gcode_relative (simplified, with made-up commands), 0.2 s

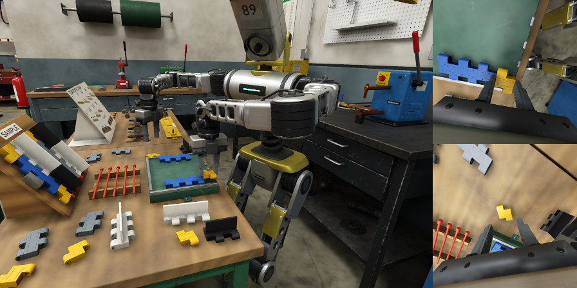R 331 -340 96, 0 0 -100, -95 -31 0, 51. L 315 9 65, -1 0 -100, -91 42 0, 38. Base. Camera 773 540 412, -64 -69 -34, -74 67 2

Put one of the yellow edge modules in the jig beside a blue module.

T2 G91 G1 X0.1 Y0.6 Z-0.6 A0.2 B-0.1 C0.3 S28.0
